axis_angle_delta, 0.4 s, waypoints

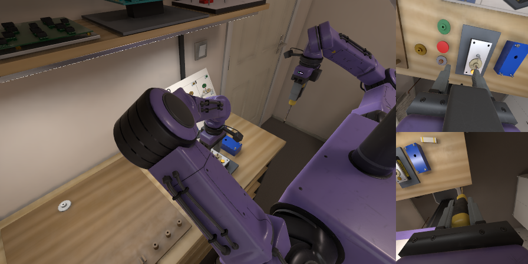R 319 -319 1140, 0 0 -100, 2 -100 0, 30. L 416 37 981, 0 1 -100, 11 -99 -1, 53. Base. Camera 108 388 1523, 54 -49 -68, -67 -75 1

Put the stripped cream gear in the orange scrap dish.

right position: 0.0 0.0 0.0; rotation: 0.98 0.03 -0.17 0.1; gripper: 2.0
left position: 0.4 -4.3 0.0; rotation: -0.99 0.09 -0.10 0.6
base: 0.0 0.0 0.0
